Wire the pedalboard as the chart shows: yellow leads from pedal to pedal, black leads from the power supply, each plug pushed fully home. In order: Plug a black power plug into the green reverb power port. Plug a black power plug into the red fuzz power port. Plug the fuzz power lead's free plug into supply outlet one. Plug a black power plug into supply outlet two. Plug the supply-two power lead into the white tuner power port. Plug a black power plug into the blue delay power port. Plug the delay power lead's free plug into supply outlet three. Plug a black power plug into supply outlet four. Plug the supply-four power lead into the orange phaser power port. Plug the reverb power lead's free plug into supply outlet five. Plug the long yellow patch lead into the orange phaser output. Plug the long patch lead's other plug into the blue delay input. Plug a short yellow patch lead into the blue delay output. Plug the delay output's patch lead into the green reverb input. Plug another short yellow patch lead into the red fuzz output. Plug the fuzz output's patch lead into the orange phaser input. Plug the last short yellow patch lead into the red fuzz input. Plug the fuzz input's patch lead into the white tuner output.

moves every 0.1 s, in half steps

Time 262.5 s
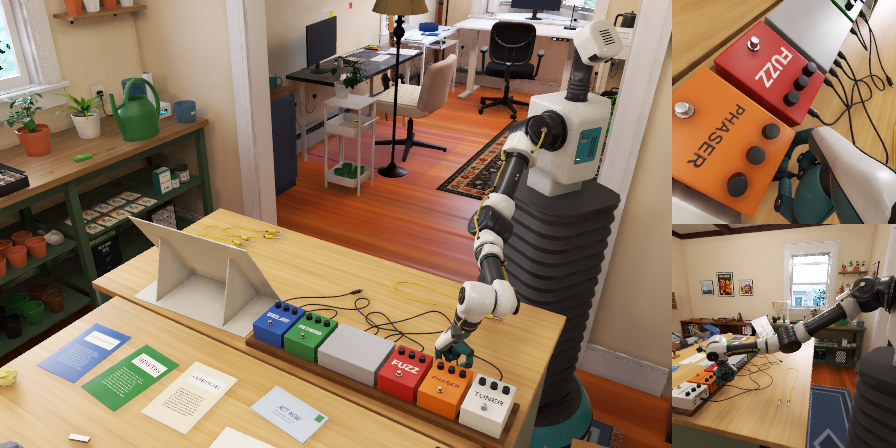C528 R578753525536591478423542548000t515536606i524554608m507545562r490543556l478541551e608693601

hold
Rt506509496i497490493
hold
Rt506507497i497491494
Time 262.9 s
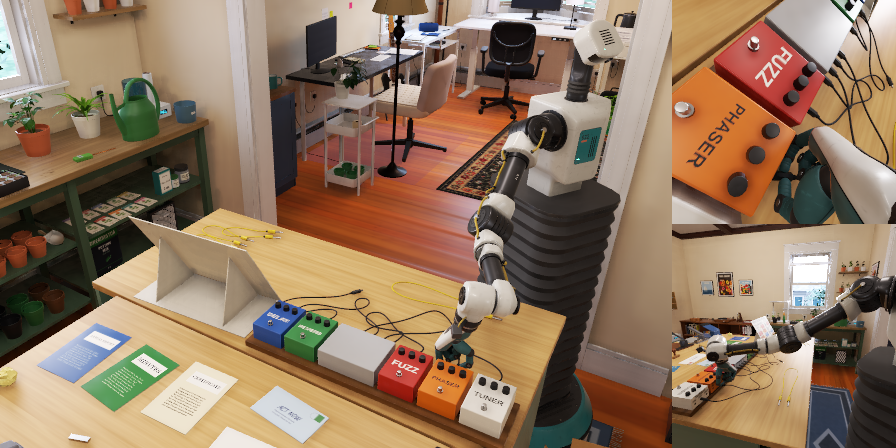C528 R578753525536591478423542548000t515535606i520555608m507545562r490543556l478541551e608693601

R501500502t505506498i500493496
R501500504i501494497
R500500506t504506498i501495497
R502500507t503505498
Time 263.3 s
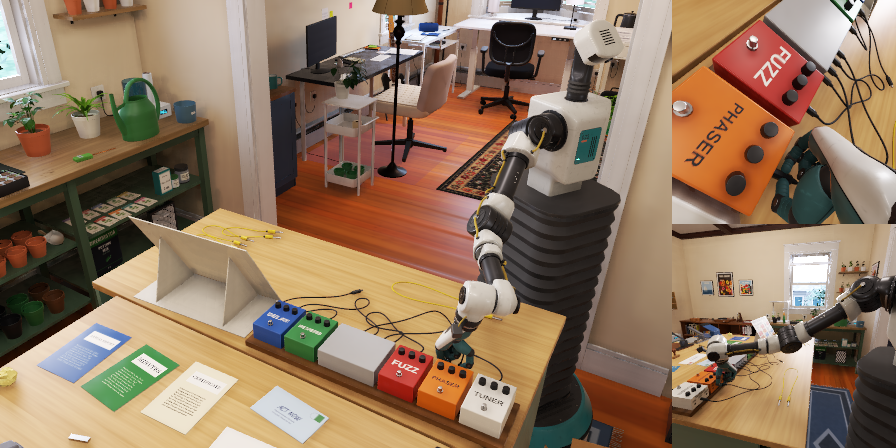C528 R578753526536591478423542548001t517534607i519555608m507545562r490543556l478541551e607693602

R504500507
R506500508
R505500510t500505498i501496498m500500501
R505500510
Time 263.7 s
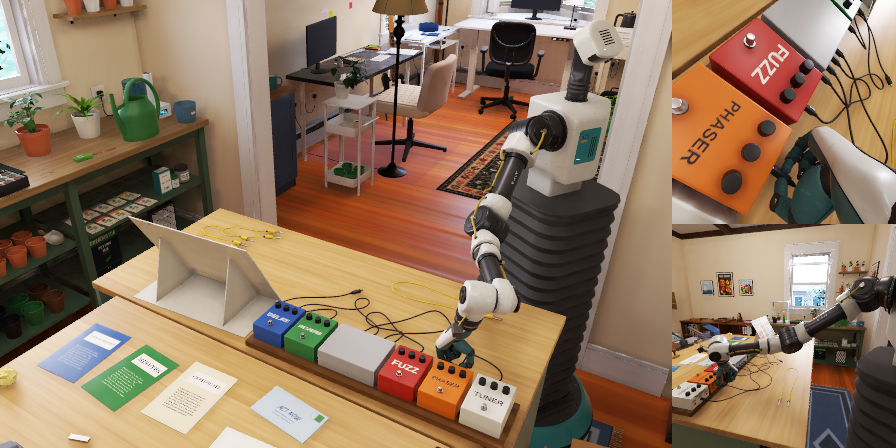C528 R579754527536591478423542548001t519534607i519555608m507545562r490543556l478541551e606694604

R505498510
R505500510
R505500510
R506500508m500500501r500500501
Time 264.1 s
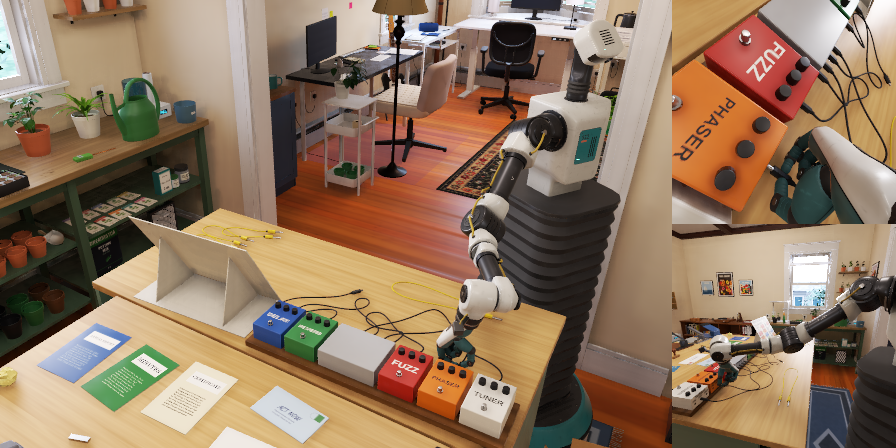C528 R580753528536591478423542549001t519534607i519555608m507545563r490543556l478541551e604695606

R504500507
hold
R503500505
hold
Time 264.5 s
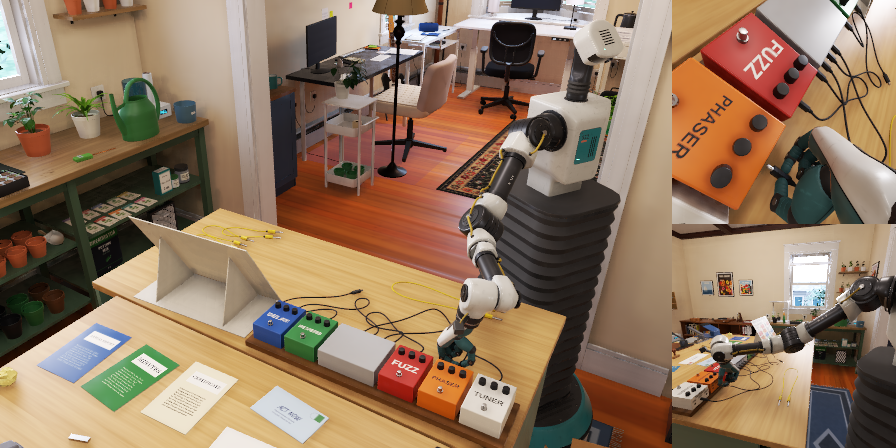C528 R580753529536591478423542548001t519534607i519555608m507545564r490543557l478541551e603695607

hold
hold
R499502502499498502500t501506497i501495497
R498502501498496501500t501507497m500500499r500500499
R496504499498494501500i501494497
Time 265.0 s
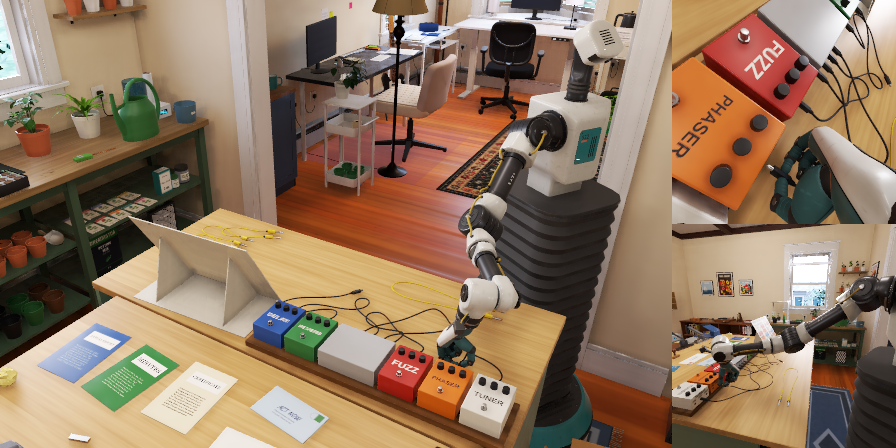C528 R580754529536591478422542547001t519534607i519555608m507545564r490543557l478541551e603695607

R494502498498494501500t500507497
R495502496498496501500
R495500496
R497500495
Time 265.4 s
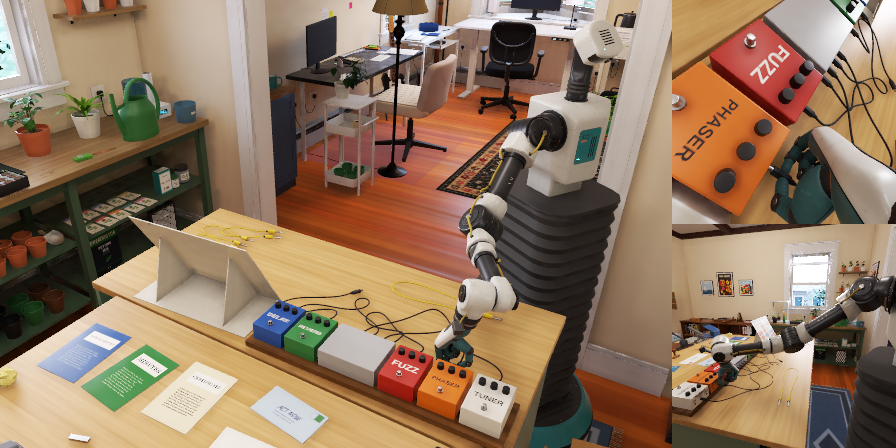C528 R578754528536591478421542545001t518534607i519555608m507545563r490543556l478541551e603695607

R499500496
R499502496
R499500498
R499500498
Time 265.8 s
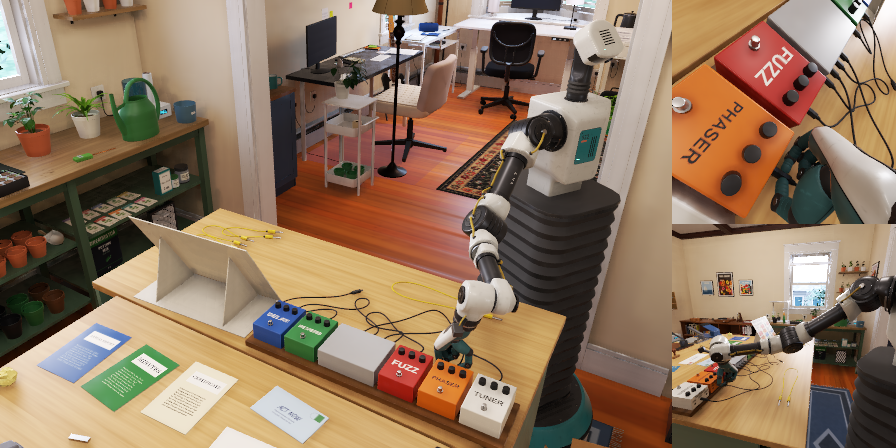C528 R578754526536591478421542545001t518534607i519555609m507545563r490543556l478541551e605694605

R499498498
R499500498
R500500500
hold
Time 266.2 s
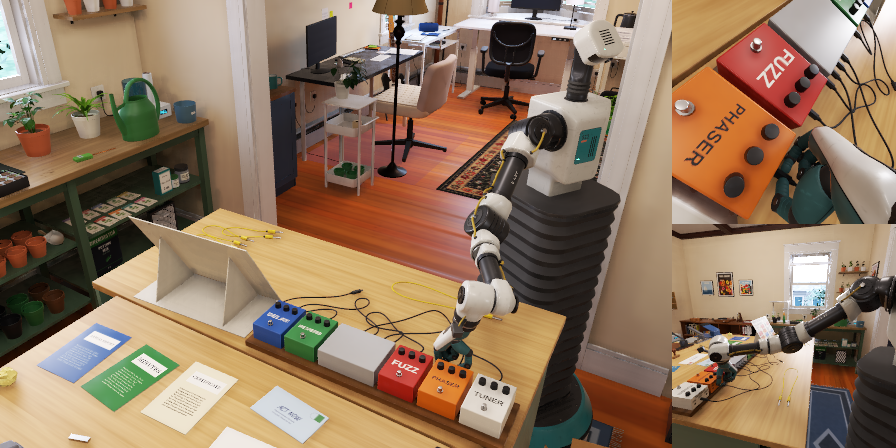C528 R577754526536591478421542545001t518534607i519556609m507545563r490543556l478541551e606694603

hold
R500500500t502507497i501493496
R499500498t502511494i502489493
R499500496
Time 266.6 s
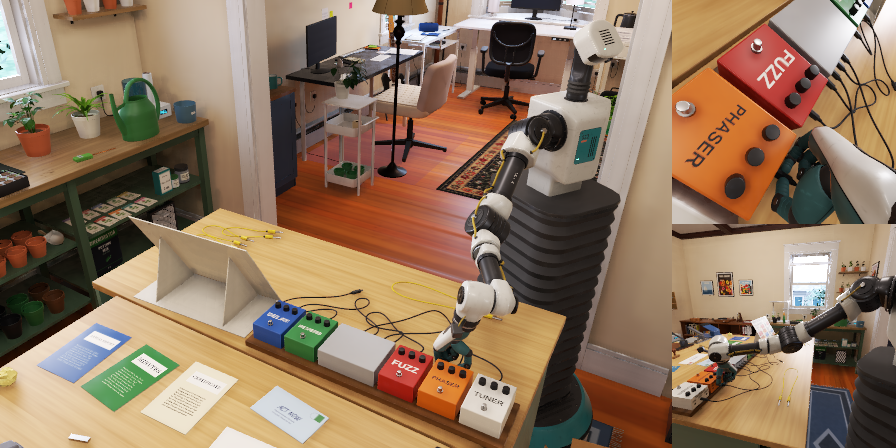C528 R577754526536591478421542545000t517535606i519555608m507545563r490543556l478541551e606694603

R499500496t502512494
R499500496
R500500494
R500500494
